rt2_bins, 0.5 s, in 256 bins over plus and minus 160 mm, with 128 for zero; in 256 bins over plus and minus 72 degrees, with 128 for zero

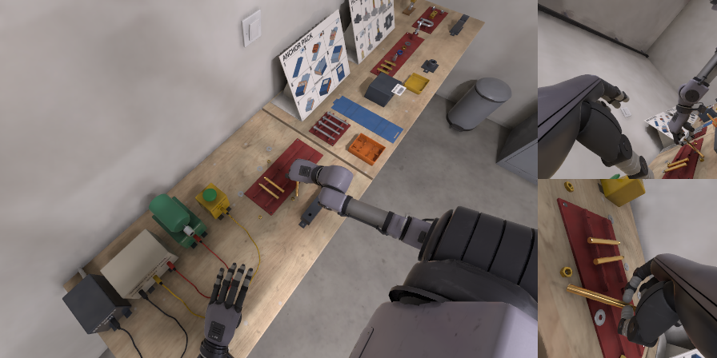R 382 -456 855, 28 -41 -87, 89 45 7, 0, tips 16 37 108, 22 55 110, 5 44 65, -12 41 58, -27 39 53. L 275 -41 994, 31 -85 -43, -15 40 -90, 96, tips 15 12 123, 26 -105 124, 5 -106 125, -16 -106 122, -40 -102 103. Base. Head -52 63. Camera 199 -49 1669, 28 -36 -89, -78 -62 0

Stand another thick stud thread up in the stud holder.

0 124 128 130 126 127 122 254 128 128 128 128 128 128 128 128 128 128 128 128 128 128 128 128 128 128 128 128 128 0 128 128 128 128 128 128 128 128 128 128 128 128 128 128 128 128 128 128 128 128
